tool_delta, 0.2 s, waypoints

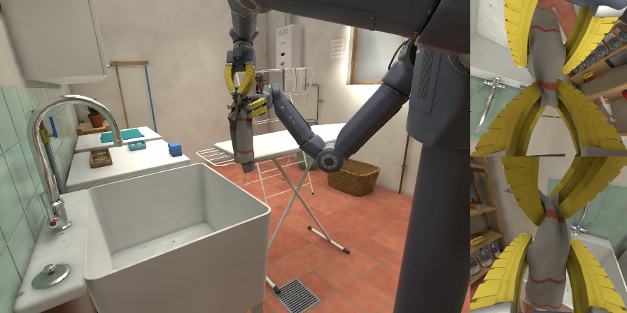R 9 105 847, -59 14 -79, -80 0 60, 59. L 6 49 823, -15 87 -47, 96 1 -29, 2. Camera 679, -2 30 95, 100 6 0

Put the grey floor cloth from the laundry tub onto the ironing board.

R500500501500500500490 L500500500500500500498
